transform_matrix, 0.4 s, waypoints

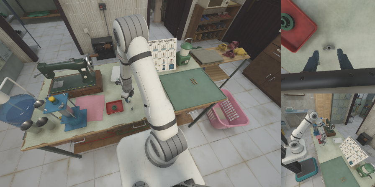R 486 76 57, 0 0 -100, 73 -68 0, 45. Base. Camera -6 128 802, 56 -17 -81, -30 -96 0
matrix: 0.683 0.731 -0.004 0.486 0.731 -0.683 0.001 0.076 -0.002 -0.003 -1.000 0.057; gripper: 0.045
base: 0.000 0.000 0.000

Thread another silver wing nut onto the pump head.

matrix: 0.676 0.737 0.000 0.484 0.737 -0.676 -0.002 0.073 -0.001 0.001 -1.000 0.016
